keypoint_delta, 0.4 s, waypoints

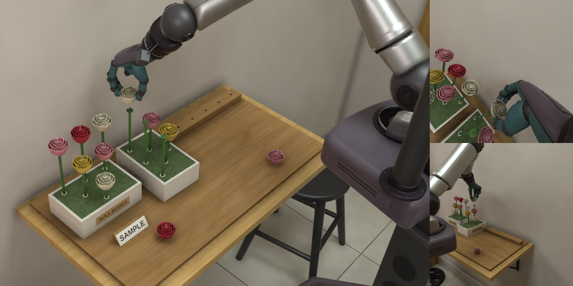R -139 820 1131, 0 100 0, -92 0 40, 35, tips 15 22 124, 24 71 125, 7 72 125, -10 43 56, -22 42 51. Base. Camera 1848, 5 65 76, 100 -7 0

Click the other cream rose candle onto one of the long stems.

R502521502486500505513500494t502514497i499493499m500493498r500500500l500500500
